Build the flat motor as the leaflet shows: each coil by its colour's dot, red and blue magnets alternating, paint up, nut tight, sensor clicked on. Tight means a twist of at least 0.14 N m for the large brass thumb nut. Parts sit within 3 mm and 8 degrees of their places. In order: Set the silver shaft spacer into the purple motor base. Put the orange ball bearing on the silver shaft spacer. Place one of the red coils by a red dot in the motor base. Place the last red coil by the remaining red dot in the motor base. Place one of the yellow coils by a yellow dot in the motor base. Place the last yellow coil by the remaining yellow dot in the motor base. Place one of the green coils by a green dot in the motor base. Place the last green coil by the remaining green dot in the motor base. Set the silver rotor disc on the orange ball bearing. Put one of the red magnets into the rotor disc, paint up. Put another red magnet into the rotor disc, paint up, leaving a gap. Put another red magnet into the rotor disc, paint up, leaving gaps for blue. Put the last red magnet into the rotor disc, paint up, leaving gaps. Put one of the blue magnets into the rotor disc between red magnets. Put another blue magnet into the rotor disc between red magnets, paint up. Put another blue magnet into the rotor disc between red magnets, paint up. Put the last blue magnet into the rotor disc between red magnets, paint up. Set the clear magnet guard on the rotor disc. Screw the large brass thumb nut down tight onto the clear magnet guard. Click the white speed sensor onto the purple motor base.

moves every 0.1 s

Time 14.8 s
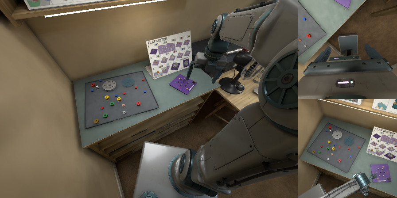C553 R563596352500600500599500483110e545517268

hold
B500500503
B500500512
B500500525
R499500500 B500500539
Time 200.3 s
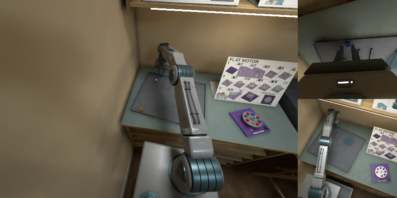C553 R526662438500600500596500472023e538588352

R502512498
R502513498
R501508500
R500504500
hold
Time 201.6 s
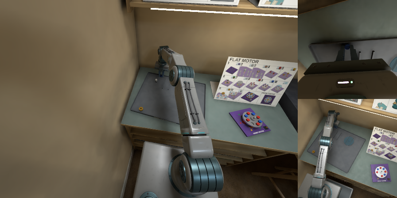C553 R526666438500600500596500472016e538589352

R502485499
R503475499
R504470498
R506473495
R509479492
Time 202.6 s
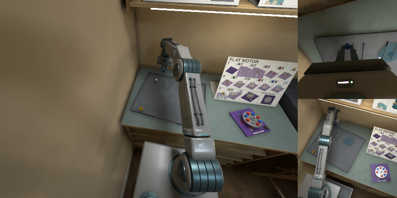C553 R530652435500600500596500472016e541578349

R518494485500504500500
R532489473500509500500
R542487463500514500500
R548486456500519500500
R550486454499522500500e525456467
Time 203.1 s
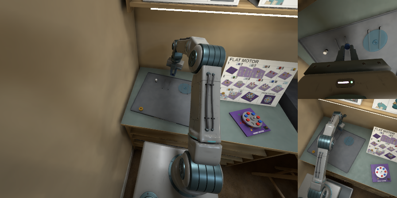C553 R549647418501600501587500450016e550557338

R549490456499525500500
R549493457499527500500
R550496457500529500500
R552497457500530500500
R553499457499532500500
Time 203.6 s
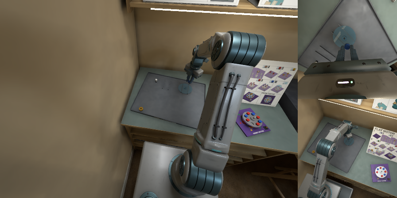C553 R572644398501600501556500417016e559542323

R553499457499532500500
R552499457500532500500
R551498456500532500500
R550498456500532500500
R548498457500530500500
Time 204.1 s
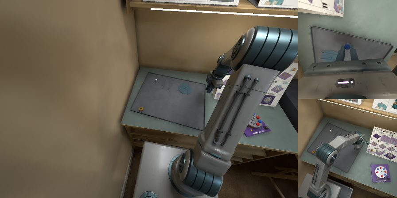C553 R599644376500600500502500400016e565535312

R548498457500529500500
R549500456499527500500
R549501455499525500500
R549501455500523500500
R550500454500520500500
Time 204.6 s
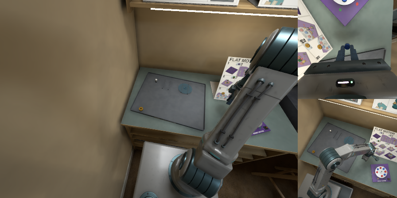C553 R625644353500600500456500410016e573533305

R551501454500516500500
R551502457499510499500
R549503460500505499500
R543505464500502500500
R535508468e525509490
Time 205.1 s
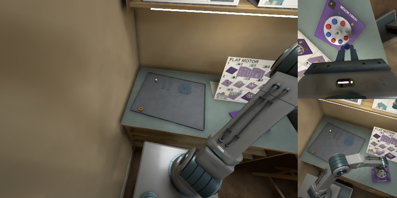C553 R652645330500600500441500419016e585536300

R524515478
R514519487
R506520495
R501517499
R499512500
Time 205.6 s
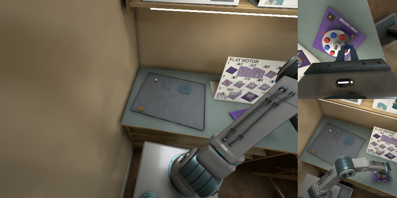C553 R657654325500600500441500419016e593540300

R499508501
R500505501
R500504500
R500502500
hold
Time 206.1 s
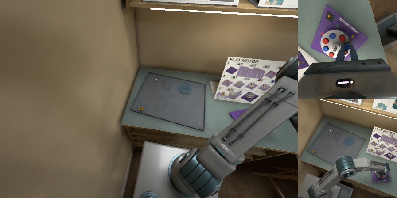C553 R657656325500600500441500419016e594541301

hold
R501501500
R501502499
R501504499
R500504499
R500504500
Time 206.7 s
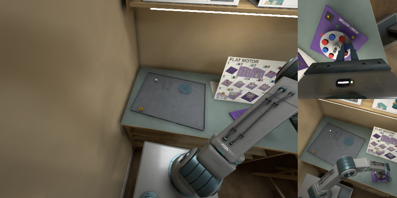C553 R657658325500600500441500419016e595542301

R500503500
hold
hold
hold
R500500500500500500515
R500500500500500500507
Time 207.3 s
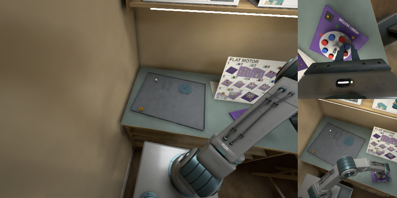C553 R657659325500600500441500419021e595543301

hold
hold
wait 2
R500490500
R500479499500500500517
R500470499
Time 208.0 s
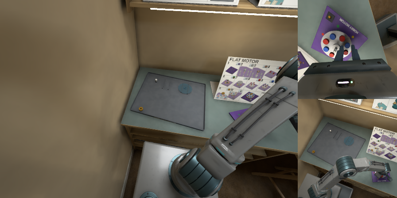C553 R657655325500600500441500419031e593541300

R498470501500498500500
R492476508500493500500
R483484516500488500500
R469492529500485500500
R458496540500483500500
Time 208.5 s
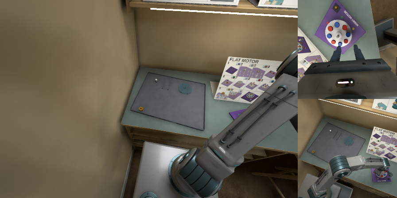C553 R650644331500600500453500412040e586535298

R452499546499480500500
R451499548500477500500
R450500547500473500500
R449500546500471500500
R449500546500471500500
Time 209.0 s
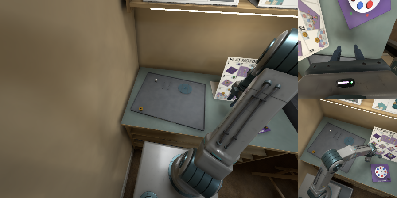C553 R625644355501600500495500400040e575533304

R450500545500471501500
R451500545500472501500
R451500545500474500500
R451501546500478500500e490509518
R450502547500482500500
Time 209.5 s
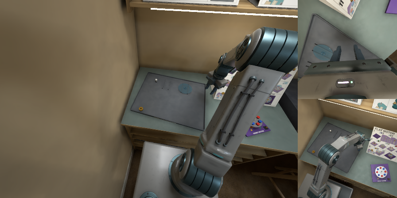C553 R599644379501600500542499409040e568536312

R451506546500486500500
R452510545501489500500
R457516539
R465522531500498500500
R477526521
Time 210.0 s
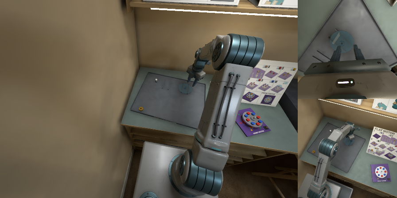C553 R576650400501600499556499417040e561545326

R487526512
R495520504
R498513501
R499507500
R500504500
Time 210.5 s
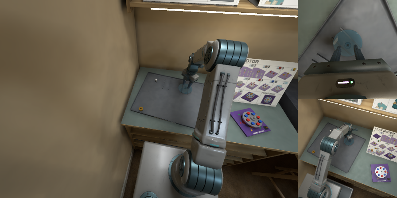C553 R572659403501600499556499417040e560551331

R500502500
hold
hold
hold
R501506499
R501512498501500501500
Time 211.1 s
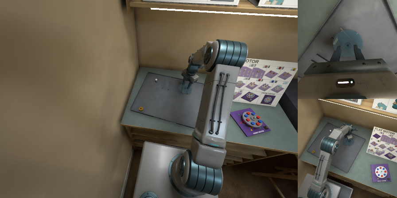C553 R572661403501600500556499417040e560551332

R501513498
R500508499
R499504500
hold
hold
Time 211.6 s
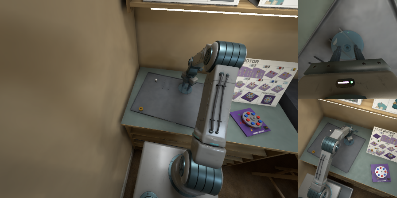C553 R572665402500600500556500417040e561553333

R500500500500500500478
R500500500
hold
hold
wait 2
R500492499
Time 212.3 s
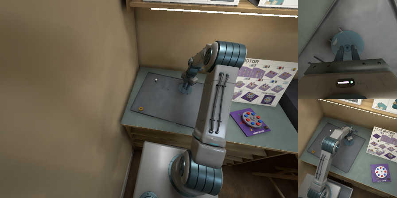C553 R572665402500600500556500417023e561553333

R501483499
R502474498
R504470497
R508473494
R510479492
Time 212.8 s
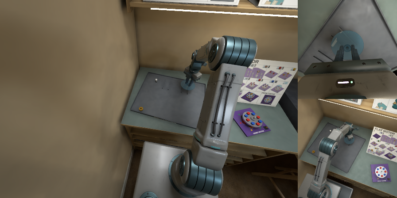C553 R575652400500600501556501417023e561546328

R508489495499500500500
R503496498
hold
hold
R508497494
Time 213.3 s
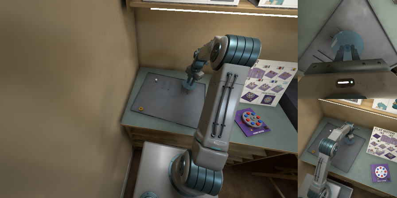C553 R576650399500600500556500417023e561545326

R518495486
R534492475500501500500
R545490467500502500500
R552489460500502500500
R553490457500502500500
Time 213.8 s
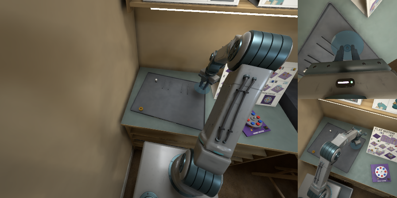C553 R596645384500600500554500416023e568539317

R553493457500502500500
R552495459499503500500
R552497460e522496480
R552498461500502500500
R552499460500502500500
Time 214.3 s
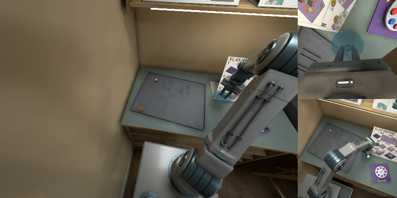C553 R621644365500600500551500414023e579536306

R552499460500503499500
R553500459
R552502459
R549503460500501500500
R545503464
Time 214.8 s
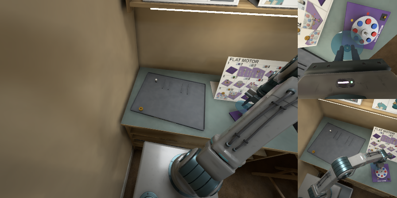C553 R648644344500600500548500412023e590537298

R538503470
R531505477
R521505484
R514506490
R507505494
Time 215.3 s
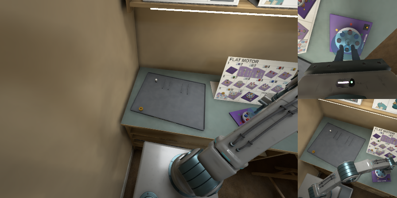C553 R663647333500600500548500412023e598541295

R504505497
R501503499
R501502500
R500501500
R500501500
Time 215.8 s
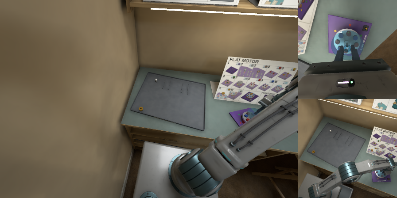C553 R663648333501600500548500412023e599542295

hold
hold
R499501501
R499503501
R499505501
R499506501
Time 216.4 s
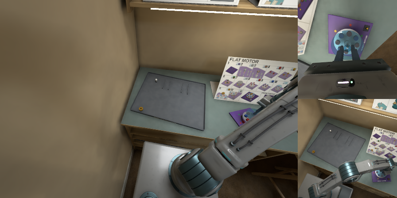C553 R663650333501600500548500412023e599543295

R499505500
R499504500
hold
hold
hold
R500506500
